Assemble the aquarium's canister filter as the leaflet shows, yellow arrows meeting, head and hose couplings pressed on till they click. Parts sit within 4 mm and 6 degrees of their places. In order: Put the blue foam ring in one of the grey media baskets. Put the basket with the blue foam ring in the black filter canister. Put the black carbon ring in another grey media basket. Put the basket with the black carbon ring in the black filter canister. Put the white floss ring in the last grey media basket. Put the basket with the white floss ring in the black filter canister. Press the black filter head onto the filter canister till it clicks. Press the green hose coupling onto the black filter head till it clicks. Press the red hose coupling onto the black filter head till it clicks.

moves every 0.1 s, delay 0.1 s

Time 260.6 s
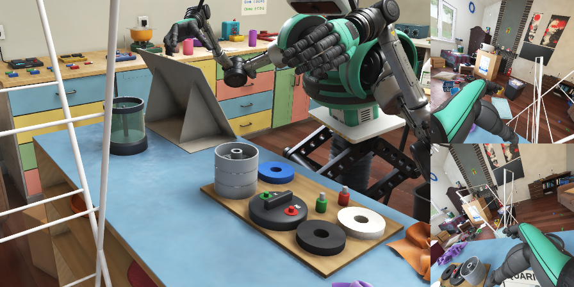C523 R478548549536551422413488452096t515488623i521606624m504606625r487607622l472604602e517589646 L528533433415552498512524596096t515512623i521394624m504394625r487393622l472396602e615587446

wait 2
Li501500500r500511501l500502501
Li502500500m501500500r500542494l502524507
Li502500500m502500500r502563467l506554496
Lr503550448l507561468
Ll505538455
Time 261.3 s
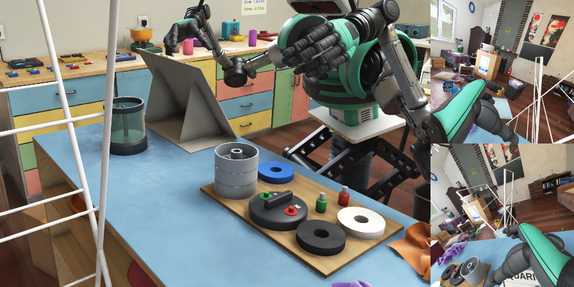C523 R478548549536551422413488452096t515488623i521606624m504606625r487607622l472604602e517589646 L528533433415552498512524596096t515512623i523395624m505394625r488450602l476438605e615587446

Ll501511465
Ll500500486
Lr500500495l501500495
R501496500e501493505 L501496500l501499497e496500501
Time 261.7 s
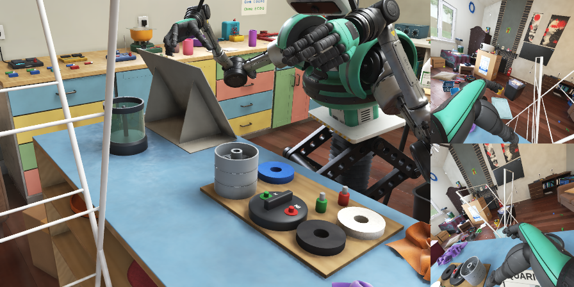C523 R478548549536551422413489452096t515488623i521606624m504606625r487607622l472604602e517589646 L528533433415552498512524596096t515512623i523394624m506394625r490460571l478462563e615587446

R502487501500500501500e503479512 L502488501500500501500r500500498l501500498e489497503
R502477501e505466515 L503478501r500500499l500499499e485491505
R502472501e506460513 L503472501e484484505
R502471501e506461510 L502471500e483480505
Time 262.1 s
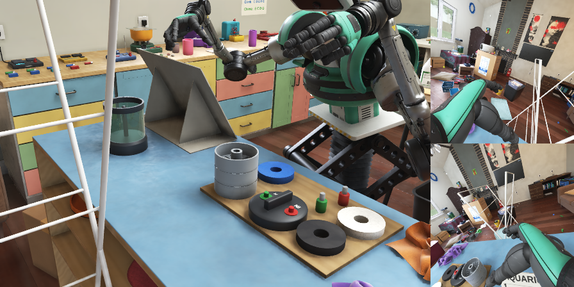C523 R478543549536551422413488452096t515488623i521606624m504606625r487607622l472604602e518581649 L528528433414551498512524596096t515512623i523394624m506394625r490460567l479462560e611585447

R500477500e507467507 L500477500e486483507
R498481500e507470506 L498480500e487486509
R498485499e508472506 L497485500e487489512
R498492500500500499500e508478506 L497491500500500499500e486496515
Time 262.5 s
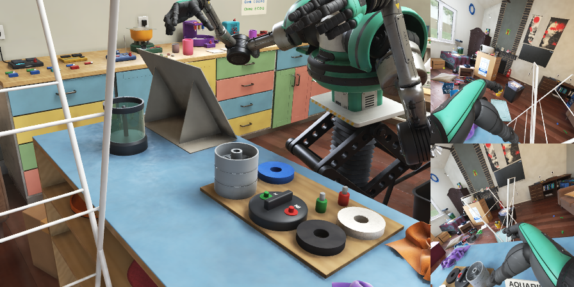C523 R479532549536551422413488452096t515488623i521606624m504606625r487607622l472604602e520566652 L529517433414551498512524596096t515512623i523394624m506394625r490460566l479461560e605578449

R499499500e505489504 L498499500e488502512
R499502500
hold
hold
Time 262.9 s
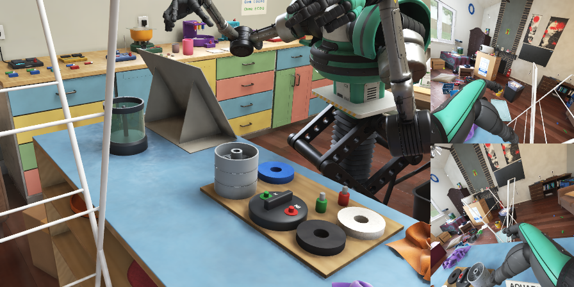C523 R478531549536551422413489452096t515488623i521606624m504606625r487607622l472604602e522561654 L528516434415552498513524596096t515512623i523394624m506394625r490460566l479461560e601578454

hold
B499497497
B495488490
B490477482
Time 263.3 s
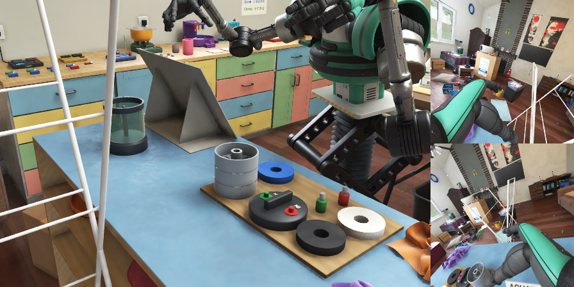C523 R478530550536551422413489453096t515488623i521606624m504606625r487607622l472604602e523561657 L527516434414552499513524596096t515512623i523394624m506394625r490460566l479461560e599577456

B487470476
L501495507 B487470476
B491478483
B497489491
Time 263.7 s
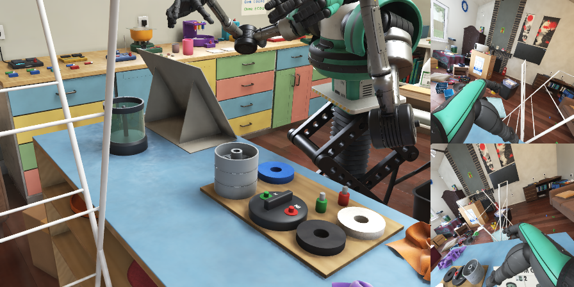C523 R479530570531551420410488458096t515488623i521606624m504606625r487607622l472604602e529560671 L521515452415552504519524595096t515512623i523394624m506394625r490460566l479461560e595577466

B503490486
B507481470
B511468453
B513459441
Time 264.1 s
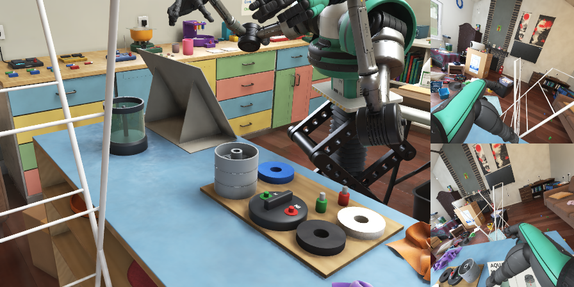C523 R476530583526552418407489464096t515488623i521606624m504606625r487607622l472604602e534561687 L510517461415552510525523594096t515512623i523394624m506394625r490460566l479461560e581577477

B514454436
B514457439
B512465448
B508476463
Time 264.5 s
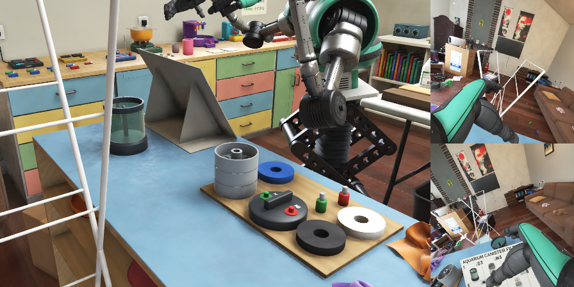C523 R469531627511550414403488481096t515488623i521606624m504606625r487607622l472604602e545561714 L482515501418552524541524588096t515512623i523394624m506394625r490460566l479461560e556577499

B504488482
hold
hold
hold
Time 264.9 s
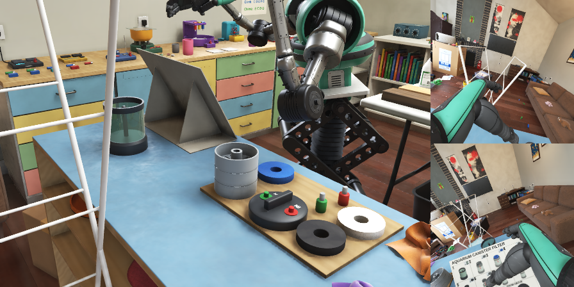C523 R470530637507551414402488485096t515488623i521606624m504606625r487607622l472604602e547561719 L476515511419552528545524586096t515512623i523394624m506394625r490460566l479461560e551577504

hold
L500499503
hold
hold
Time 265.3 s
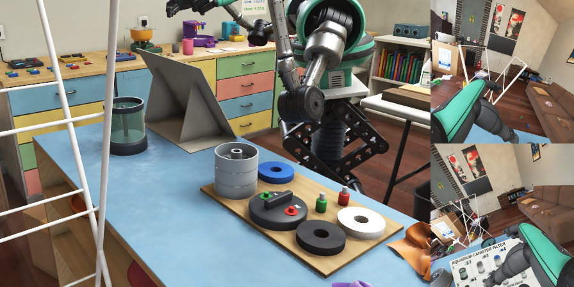C523 R470530637507551414402488485096t515488623i521606624m504606625r487607622l472604602e547561719 L476515511419552528545524586096t515512623i523394624m506394625r490460566l479461560e551577504

hold
hold
hold
L499508492496505497500
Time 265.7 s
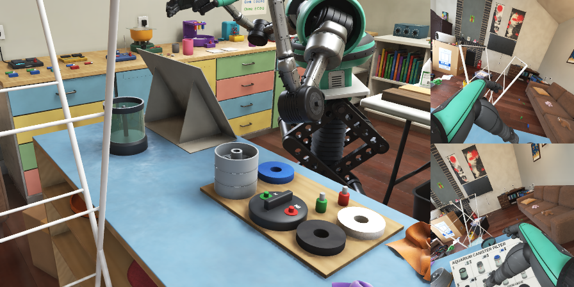C523 R470530636507551414402488485096t515488623i521606624m504606625r487607622l472604602e547561719 L476515510419552528545524586096t515512623i523394624m506394625r490460566l479461560e551577504

L499517484491510495500
L505529482489513493500
L512537486488513493500
L516541490487514493500
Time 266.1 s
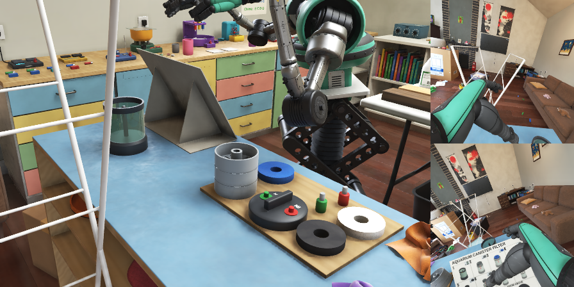C523 R470530636507551414402488485096t515488623i521606624m504606625r487607622l472604602e547561719 L477524505428561532559530575096t515512623i523394624m506394625r490460566l479461560e558584507

L518541492487514493500
L519541492487514492500
L519542492487514492500
L520542493487514492500
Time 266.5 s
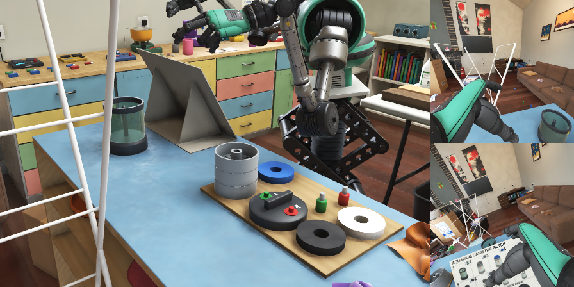C523 R470530636507551414402488485096t515488623i521606624m504606625r487607622l472604602e547561719 L485542501441574532575536556096t515512623i523394624m506394625r490460566l479461560e570592513

L520541494487514492500
L520540495487514492500
L521540495487514492500
L522540496487514492500
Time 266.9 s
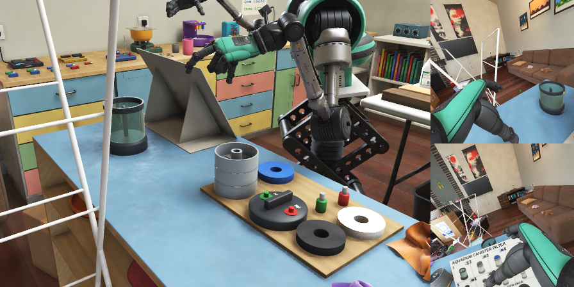C523 R470530636507551414402488485096t515488623i521606624m504606625r487607622l472604602e547561719 L493558499454584529586536536096t515512623i523394624m506394625r490460566l479461560e578596516

L522540497487514492500
L523540497487515492500
L524539497488515492500
L525538498488514492500
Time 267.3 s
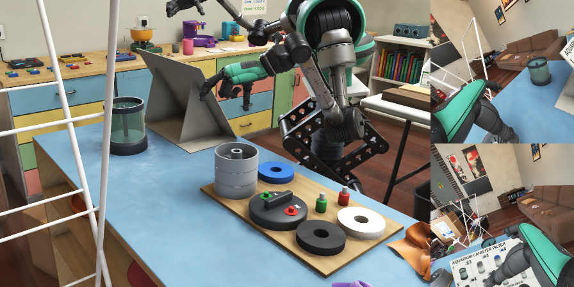C523 R470530636507551414402488485096t515488623i521606624m504606625r487607622l472604602e547561719 L504577497470594519595529507096t515512623i523394624m506394625r490460566l479461560e592598521

L526537498487514492500
L528536498487514492500
L529535499487514492500
L532532500487514492500
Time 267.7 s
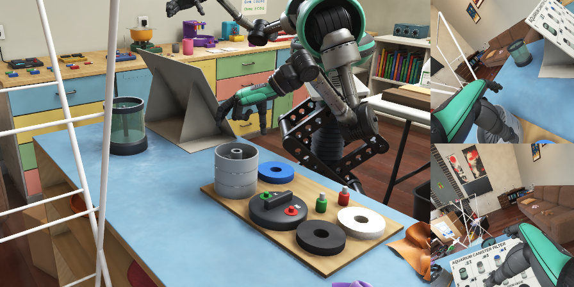C523 R470530636507551414402488485096t515488623i521606624m504606625r487607622l472604602e547561719 L514591495482598507597519486096t515512623i523394624m506394625r490460566l479461560e600597525

L533529501488514493500
L529521502490511494500e529490509
L523514502493508495500e528486503
L513506501496505497500e518489499
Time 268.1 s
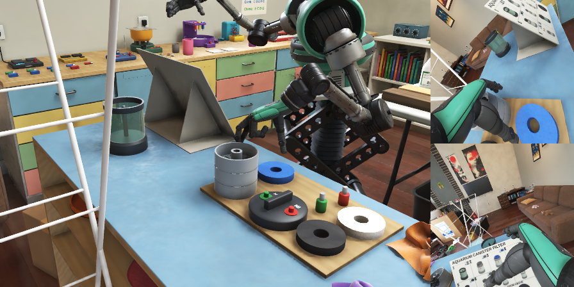C523 R470530636507551414402488485096t515488623i521606624m504606625r487607622l472604602e547561719 L528603495492599492594505465096t515512623i523394624m506394625r490460566l479461560e616593530

L505502500
hold
hold
L511513502
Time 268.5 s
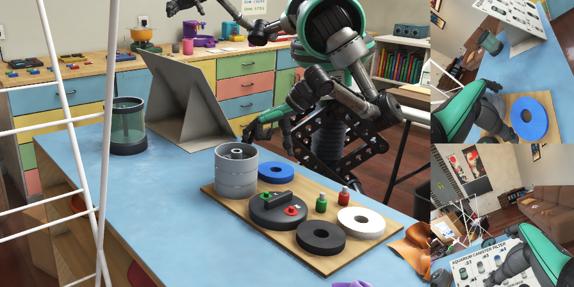C523 R470530636507551414402488485096t515488623i521606624m504606625r487607622l472604602e547561719 L531605495493599490592502462096t515512623i523394624m506394625r490460566l479461560e617592530

L520526504
L518532504
L509529502
L503524500
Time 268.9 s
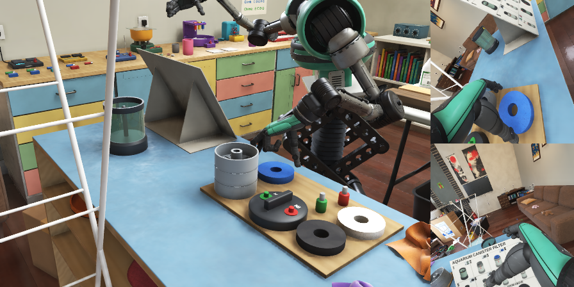C523 R470530636507551414402488485096t515488623i521606624m504606625r487607622l472604602e547561719 L537616497493599490593502462096t515512623i523394624m506394625r490460566l479461560e622592540

L500518500
L500510500
hold
hold
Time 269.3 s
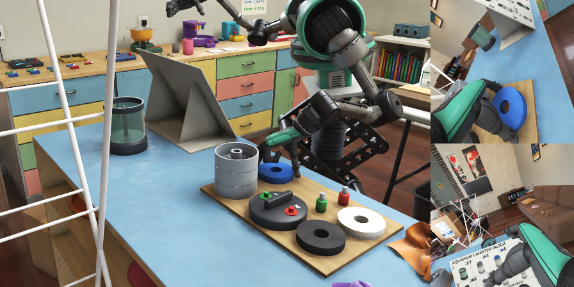C523 R470530636507551414402488485096t515488623i521606624m504606625r487607622l472604602e547561719 L537621496493599490593502462096t515512623i523394624m506394625r490460566l479461560e623592541

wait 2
L500500501t500495501i500508501m500505500
L500501501
L500501501i501504501m500505500
Lt500497501i500500501m500505500
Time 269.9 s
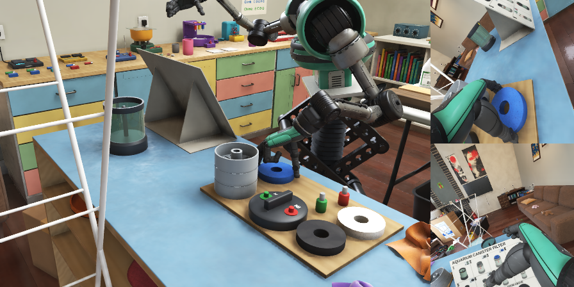C523 R470530636507551414402488485096t515488623i521606624m504606625r487607622l472604602e547561719 L537621497493599490593502462096t515511623i524399625m506399625r490460566l479461560e623592542

Lm500505500
Lt500492502i500505501m500501500
Lt501487502i500508501m500502500r500499498l500500498
Lt501483503i500509501m500505500r500500497
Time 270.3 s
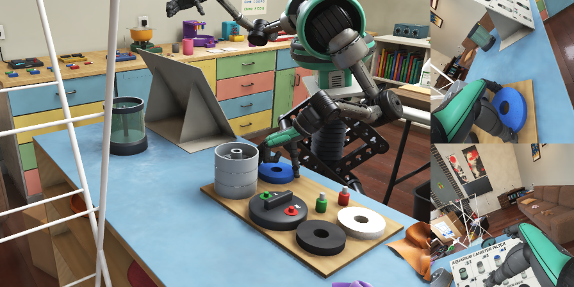C523 R470530636507551414402488485096t515488623i521606624m504606625r487607622l472604602e547561719 L537621497493599490593502462096t515510623i524399625m506399625r490460566l479461560e623592542

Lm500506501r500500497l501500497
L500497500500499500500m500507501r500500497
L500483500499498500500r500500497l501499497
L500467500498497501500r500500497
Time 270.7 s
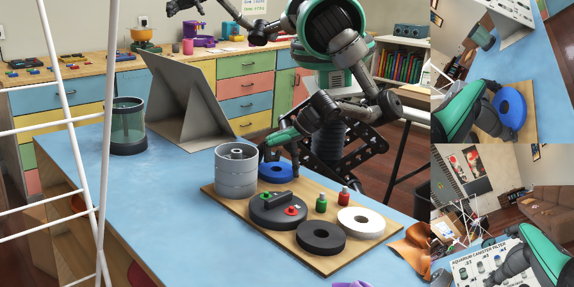C523 R470530636507551414402488485096t515488623i521606624m504606625r487607622l472604602e547561719 L537620497494599490593502463094t515509624i524399625m506399625r490460562l479461557e623592542

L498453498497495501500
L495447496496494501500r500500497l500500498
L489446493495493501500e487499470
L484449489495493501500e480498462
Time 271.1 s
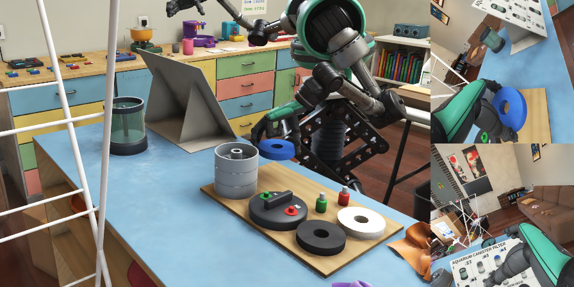C523 R470530636507551414402488485096t515488623i521606624m504606625r487607622l472604602e547561719 L535598495493598483596502471094t515509624i524399625m506400625r491460559l479460553e621591533

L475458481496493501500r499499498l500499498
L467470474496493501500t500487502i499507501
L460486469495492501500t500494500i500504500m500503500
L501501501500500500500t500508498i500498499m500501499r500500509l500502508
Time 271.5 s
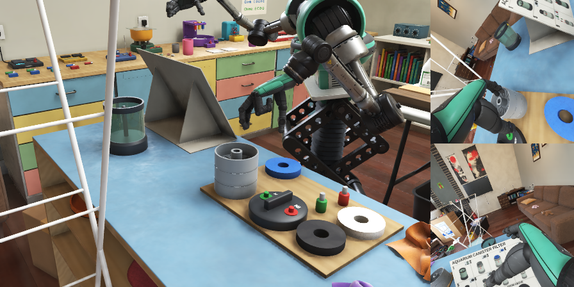C523 R470530636507551414402488485096t515488623i521606624m504606625r487607622l472604602e547561719 L522585485494597476598501481070t515493626i523408626m506406626r490459557l479459552e609588515

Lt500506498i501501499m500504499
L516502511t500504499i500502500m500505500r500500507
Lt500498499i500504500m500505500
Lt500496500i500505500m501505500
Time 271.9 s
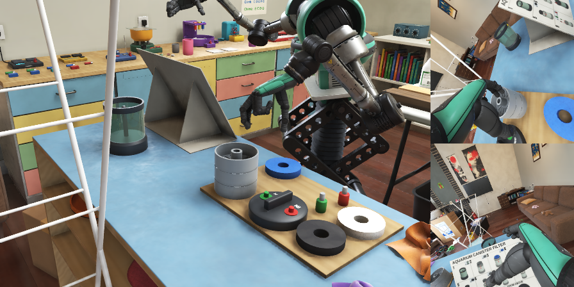C523 R470530637507551414402488485096t515488623i521606624m504606625r487607622l472604602e547560719 L527586489493597478598502478072t515498625i524410626m506412625r490460566l478461560e613589519

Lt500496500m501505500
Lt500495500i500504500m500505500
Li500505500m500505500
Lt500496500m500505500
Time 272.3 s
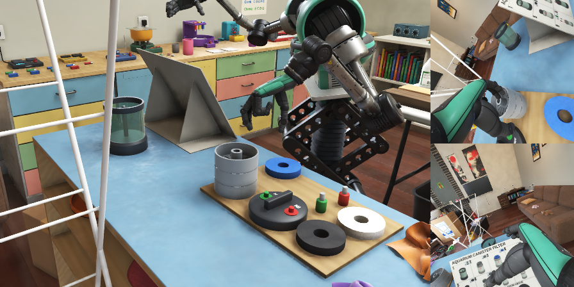C523 R470530636507551414402488485096t515488623i521606624m504606625r487607622l472604602e547561719 L527586489494597478598502478062t515493624i524414626m506417625r490460566l478461560e613589519

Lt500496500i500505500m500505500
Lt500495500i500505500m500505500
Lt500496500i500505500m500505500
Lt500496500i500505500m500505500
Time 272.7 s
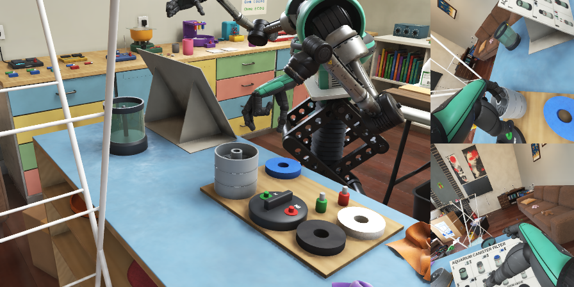C523 R470530636507551414402488485096t515488623i521606624m504606625r487607622l472604602e547561719 L527587489494597478598502478049t515487624i524422626m506424625r490460566l478461560e613589519

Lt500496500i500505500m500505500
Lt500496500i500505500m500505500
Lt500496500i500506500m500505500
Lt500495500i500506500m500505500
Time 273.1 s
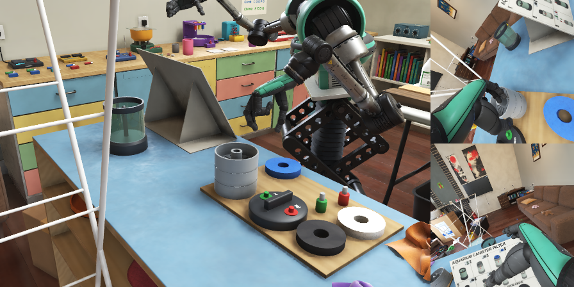C523 R470530636507551414402488485096t515488623i521606624m504606625r487607622l472604602e547561719 L527586489494597478598502478040t515483624i524427626m506430625r490460566l478461560e613589519

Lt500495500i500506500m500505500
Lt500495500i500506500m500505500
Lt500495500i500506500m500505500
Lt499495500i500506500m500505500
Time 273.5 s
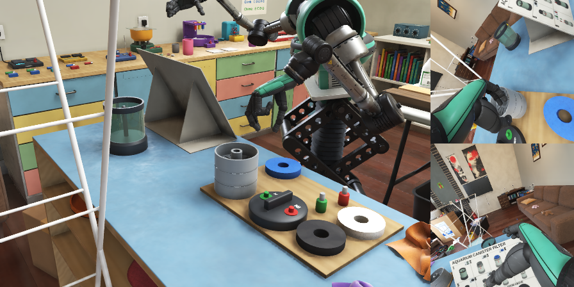C523 R470530636507551414402488485096t515488623i521606624m504606625r487607622l472604602e547561719 L527586489494597478598502478026t516477625i524436626m506437625r490460566l478461560e613589519

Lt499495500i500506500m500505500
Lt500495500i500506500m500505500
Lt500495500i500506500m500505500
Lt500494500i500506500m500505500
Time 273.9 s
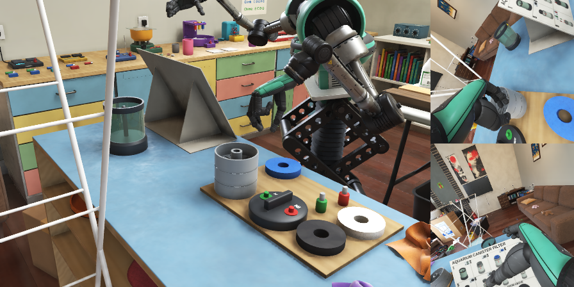C523 R470530636507551414402488485096t515488623i521606624m504606625r487607622l472604602e547561719 L527586489494597478598502478013t515471625i524443626m506443625r490460566l478461560e613589519

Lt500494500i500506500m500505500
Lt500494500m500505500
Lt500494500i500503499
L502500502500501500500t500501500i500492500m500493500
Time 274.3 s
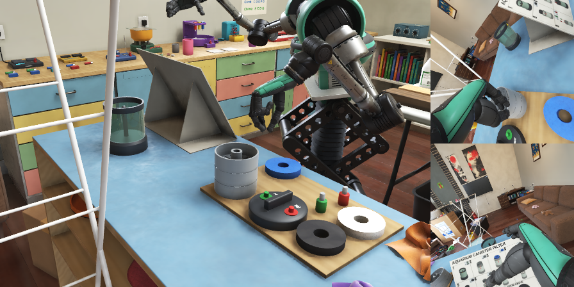C523 R470530636507551414402488485096t515488623i521606624m504606625r487607622l472604602e547561719 L527586489494597478598502478001t515465625i524448626m506448626r490460566l478461560e613589519

L508501507501505500500t500508500i500488501m500486500
L513504512502508499500t500514500i500485501m500484500
L516507514502509499500t500517500i499486500m500483500
L515510513501509499500t500518500i500482499m500482500
